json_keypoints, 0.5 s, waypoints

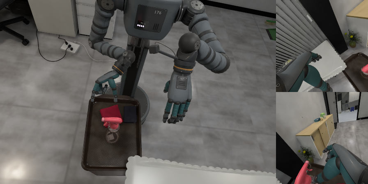R 402 -153 944, 78 9 -62, 12 -99 0, 61, tips 15 -5 124, 15 98 125, 6 44 74, -10 41 66, -22 39 59. L 505 73 1146, 0 0 -100, -100 0 0, 96, tips 15 12 123, 21 -106 124, 4 -106 125, -13 -107 122, -28 -104 102. Camera 834 -113 1722, -53 12 -84, -5 98 17
{"right": {"points": [308.2, -164.0, 1018.3, 397.4, -112.8, 944.5, 406.7, -192.8, 944.2], "thumb": [14.8, -4.6, 124.4], "index": [14.7, 98.3, 125.2], "middle": [6.3, 43.5, 74.1], "ring": [-9.6, 40.5, 66.1], "little": [-21.6, 38.8, 59.1]}, "left": {"points": [504.8, 72.7, 1266.3, 446.6, 72.9, 1146.4, 562.6, 72.8, 1146.2], "thumb": [15.0, 12.0, 123.1], "index": [21.1, -105.6, 124.2], "middle": [4.0, -106.2, 125.3], "ring": [-12.6, -106.9, 121.5], "little": [-28.2, -104.4, 102.2]}}

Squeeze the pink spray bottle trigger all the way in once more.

{"done": true}
